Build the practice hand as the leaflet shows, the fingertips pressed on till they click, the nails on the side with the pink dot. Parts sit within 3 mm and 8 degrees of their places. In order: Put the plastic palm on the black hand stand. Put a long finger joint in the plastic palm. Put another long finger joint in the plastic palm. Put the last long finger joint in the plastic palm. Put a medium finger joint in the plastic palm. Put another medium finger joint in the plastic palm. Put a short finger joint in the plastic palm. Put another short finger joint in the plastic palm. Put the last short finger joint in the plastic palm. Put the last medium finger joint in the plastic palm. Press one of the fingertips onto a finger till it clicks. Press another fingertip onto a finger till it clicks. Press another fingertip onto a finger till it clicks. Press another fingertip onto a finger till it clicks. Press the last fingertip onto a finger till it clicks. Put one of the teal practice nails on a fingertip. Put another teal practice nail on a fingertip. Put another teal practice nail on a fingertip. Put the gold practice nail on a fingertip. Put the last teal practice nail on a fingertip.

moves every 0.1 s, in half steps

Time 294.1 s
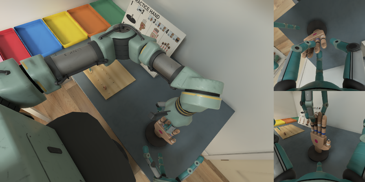C562 R541628258515500599586550487142t500391627i596555629m404555629e514634132 L540617283500600500431500572038t500541647i517490648m483490648e492572333

Li495503499m505503499
Li496503499m505503499
Li496503499m505503499
Li495503499m505502499
Lm506502498
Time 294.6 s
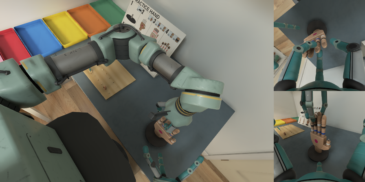C562 R541628258515500599586550487142t500391627i596555629m404555629e514634132 L540617283500600500431500572033t500541647i515493648m486493648e492572333

Li493502498m508502497
Li492502497m509501497
Li491501497
L496498502500504500500
L496496502500508500500
L496496502500510500500
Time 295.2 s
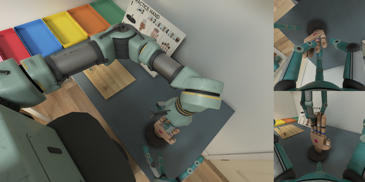C562 R541628258515500599586550487142t500391627i596555629m404555629e514634132 L540617283500600500433500574033t500541647i514492648m486493648e492571333

L498498502500510500500
L498498500500512500500
L498498500500510500500
L496498500500508500500
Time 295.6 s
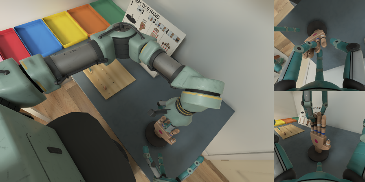C562 R541628258515500599586550487142t500391627i596555629m404555629e514634132 L540617283500600500438500579033t500541647i514491648m486493648e492571333

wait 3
Li496501499m504500499
Li500501500m501500500
Lt500502500i501499500m499499500
Lt500503500i502499500m498498500
Lt500505500i503498499m497498499
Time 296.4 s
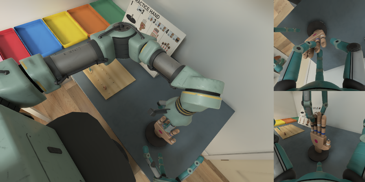C562 R541628258515500599586550487142t500391627i596555629m404555629e514634132 L540617283499600500439500579036t500542647i516490649m485492648e492570333

Lt500508500i510494499m490494499
Lt500509500i518490498m481489498
Lt500505500i517490499m482489499
Lt500499500i511494499m488492499
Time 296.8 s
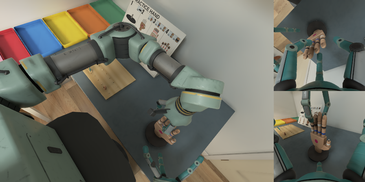C562 R541628258515500599586550487142t500391627i596555629m404555629e514634132 L540617283499600500439500579064t500551647i530482647m470484647e492570333

Lt500496500
Lt500494500
Lt500493500
Lt500493500
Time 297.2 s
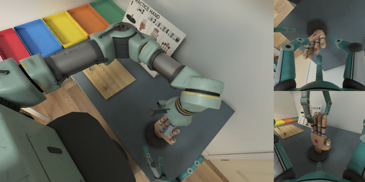C562 R541628258515500599586550487142t500391627i596555629m404555629e514634132 L540617283499600500439500579067t500545647i534480647m465480646e492570333

hold
Lt500497500
hold
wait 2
L496490500
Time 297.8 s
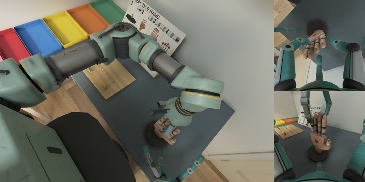C562 R541628258515500599586550487142t500391627i596555629m404555629e514634132 L540617283499600500439500579064t500540647i534480647m465480646e492570333

L496482500
L496468500
L496458502
L498444502
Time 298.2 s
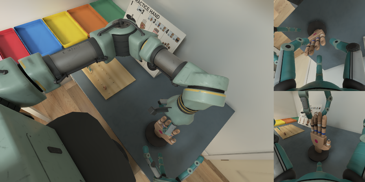C562 R541628258515500599586550487142t500391627i596555629m404555629e514634132 L539612283499600500439500579064t500540647i534480647m465480646e492567333

L494436506
L474446525500508498500e481472521
L453466549500518498500e457484545
L434490570500526500500
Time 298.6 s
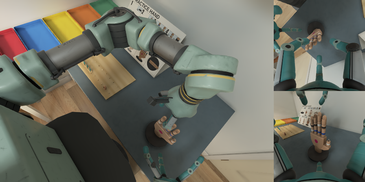C562 R541628258515500599585550487142t500391627i596555629m404555629e514633132 L536603287500600500443500582064t500540647i534480647m465480646e488561337

L425510580500532500500
L419522579500534500500
L415532575500534500500
L412540571500534500500
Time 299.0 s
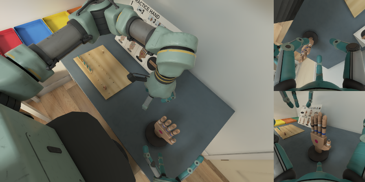C562 R541628258515500599586550487142t500391627i596555629m404555629e514634132 L521607302501600500462501593064t500540647i534480647m465480646e472563350

L410544569500534502500
L410548565500534502500
L410548561500534500500
L408550559500536500500
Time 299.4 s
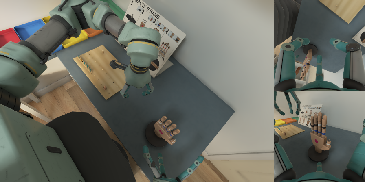C562 R541628258515500599586550487142t500391627i596555629m404555629e515634132 L505616315501600499484501599064t500540647i534480647m465480646e452568360

L408552557502536500500
L410552557502534500500
L414552557500534500500
L416552557500534500500
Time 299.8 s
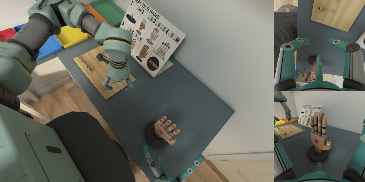C562 R541628258515500599586550487142t500391627i596555629m404555629e515634132 L488626326501600500507500600064t500540647i534480647m465480646e430572365

L417556555500534500500
L423560551502532500500
L431564544502530500500
L448568533502520500500
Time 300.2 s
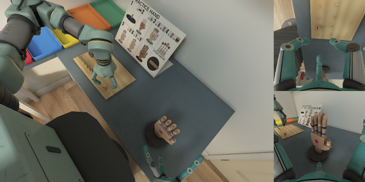C562 R541628258515500599586550487142t500391627i596555629m404555629e515634132 L474638336501600500528500596064t500540647i534480647m465480646e410575364

L465568522
L481564513
L490556505
L496546502
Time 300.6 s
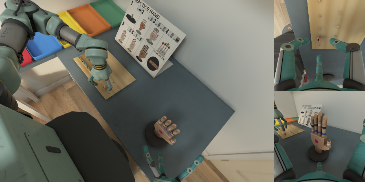C562 R541628258515500599586550487142t500391627i596555629m404555629e515634132 L469650339500600500532500595064t500540647i534480647m465480646e404581363

L498538500
L498526498
L498516498
hold
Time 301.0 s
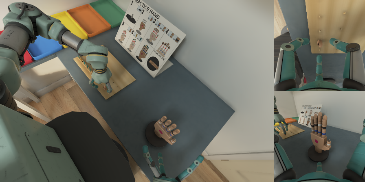C562 R541628258515500599586550487142t500391627i596555629m404555629e515634132 L468657339501600500532500595064t500540647i534480647m465480646e404584362

L500502498
L500498498
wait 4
L500498498
L502498496
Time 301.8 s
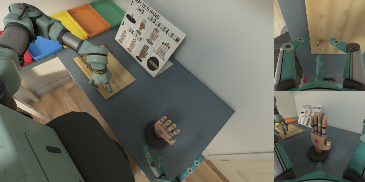C562 R541628258515500599586550487142t500391627i596555629m404555629e515634132 L469657339501600500532500595064t500540647i534480647m465480646e404584362

hold
hold
hold
L500500500t500496500i496502500m503502500
L500502500500498500500t500488500i489506500m510506500
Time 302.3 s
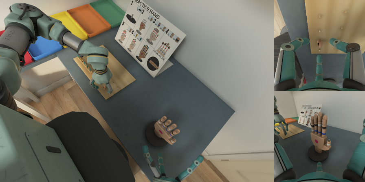C562 R541628258515500599586550487142t500391627i596555629m404555629e515634132 L469657339501600500532500595063t500540647i534480647m465480646e404584362

L498506500500496500500t500488500
L498508502500494500500t500488500i489506500m510506500
L496512502500494500500t500495500i495503500m504502500
L496516502500494502500t500496500i496502500m504502500
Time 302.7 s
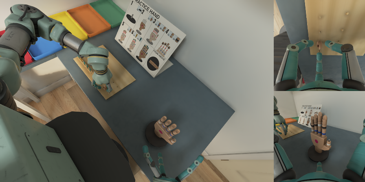C562 R541628258515500599586550487142t500391627i596555629m404555629e515634132 L469659339501600500529500596037t500526647i522487647m476486646e404585362

L498514500500494502500t500498499i498502499m501501500
L500510500t500493498i492505497m507504498
L500506500500496500500t500498499i498502499m501501499
L500504500t500495498i493504497m507504497
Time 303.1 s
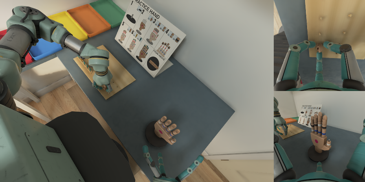C562 R541628258515500599586550487142t500391627i596555629m404555629e515634132 L469662340500600500526500597026t500521645i517490645m480489645e404586362

Lt500503501i504498501m499499501
hold
L498498498i505497502
hold
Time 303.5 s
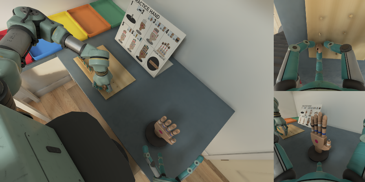C562 R541628258515500599586550487142t500391627i596555629m404555629e515634132 L469662340500600500525500597030t500523646i520489646m480488646e405587362

hold
Lt500496500i496502500m503502500
hold
Lt500496500i496502500
Lt500496500i496502500m503502500
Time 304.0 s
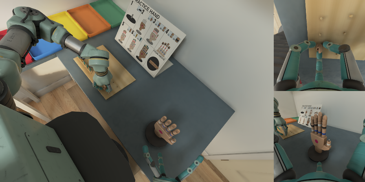C562 R541628258515500599586550487142t500391627i596555629m404555629e515634132 L469662340500600500525500597024t500520646i517490646m482489646e404587362

Lt500496500i496502500m503502500
Lt500496500i496502500m503502500
Lt500496500i496502500m504502500
Lt500496500i496502500
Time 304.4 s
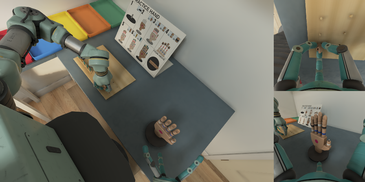C562 R541628258515500599586550487142t500391627i596555629m404555629e515634132 L469662340500600500525500597016t500515646i513492646m485491646e404587362

Lt500496500i496503500m504502500
Lt500498499i496502498m503502498
Lt500493496i489506493m510506494
Lt500487492i483510488m517510489
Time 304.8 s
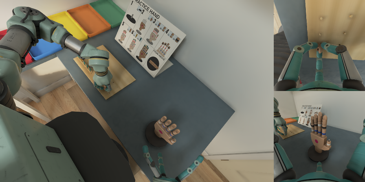C562 R541628258515500599586550487142t500391627i596555629m404555629e515634132 L469662340500600500525500597012t500514646i511493646m487493646e404587362

Lt500486492i482510488m518510489
Li483510489
hold
hold
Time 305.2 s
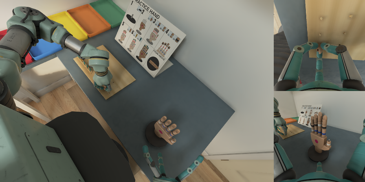C562 R541628258515500599586550487142t500391627i596555629m404555629e515634132 L469662340500600500525500597011t500513645i511494645m487493646e404587362

L500492498
L500486498
L500476498
L498466500
